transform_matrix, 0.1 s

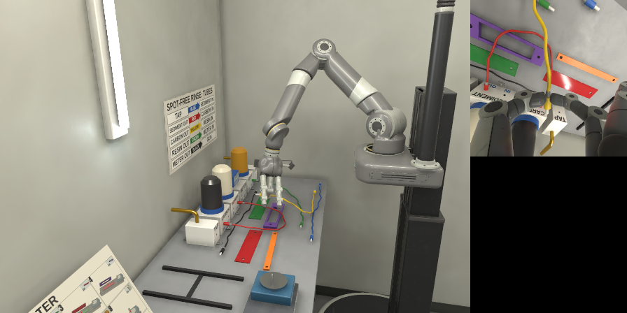R 511 128 963, 15 8 -99, -39 92 2, 5, tips 0 -16 157, 30 125 156, 0 12 159, -30 126 155. Base. Camera 229 1478 1570, 27 -91 -30, -96 -28 -3
matrix: -0.909 -0.389 0.150 0.511 -0.380 0.921 0.084 0.128 -0.171 0.020 -0.985 0.963; gripper: 0.005; thumb: 0.000 -0.016 0.157; index: 0.030 0.125 0.156; middle: 0.000 0.012 0.159; ring: -0.030 0.126 0.155
base: 0.000 0.000 0.000

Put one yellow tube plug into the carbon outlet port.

matrix: -0.973 -0.197 0.123 0.559 -0.195 0.980 0.030 0.115 -0.126 0.006 -0.992 0.919; gripper: 0.000; thumb: 0.000 -0.002 0.148; index: 0.030 0.127 0.156; middle: 0.000 -0.013 0.143
